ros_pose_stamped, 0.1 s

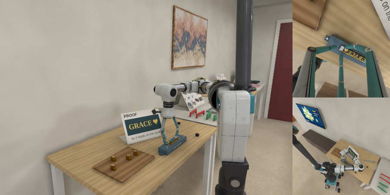R 315 -274 64, 0 0 -100, -39 -92 0, 35, tips 0 -24 199, 21 12 199, -21 12 200. Base. Camera 160 769 544, 26 -94 -21, -96 -26 0
pose: {position: {x: 0.3150, y: -0.2736, z: 0.0638}, orientation: {x: 0.980, y: -0.200, z: 0.000, w: 0.000}}
gripper: {position: 0.0347}
thumb: {thumb_x: 0.0000, thumb_y: -0.0235, thumb_z: 0.1993}
index: {index_x: 0.0208, index_y: 0.0116, index_z: 0.1993}
middle: {middle_x: -0.0208, middle_y: 0.0119, middle_z: 0.1996}
base: {forward: 0.0000, left: 0.0000, turn_left: 0.000}

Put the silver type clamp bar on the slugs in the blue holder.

pose: {position: {x: 0.3132, y: -0.2790, z: 0.0706}, orientation: {x: 0.979, y: -0.204, z: 0.000, w: 0.000}}
gripper: {position: 0.0410}
thumb: {thumb_x: 0.0000, thumb_y: -0.0285, thumb_z: 0.1993}
index: {index_x: 0.0248, index_y: 0.0146, index_z: 0.1992}
middle: {middle_x: -0.0248, middle_y: 0.0139, middle_z: 0.1996}
base: {forward: 0.0000, left: 0.0001, turn_left: 0.000}
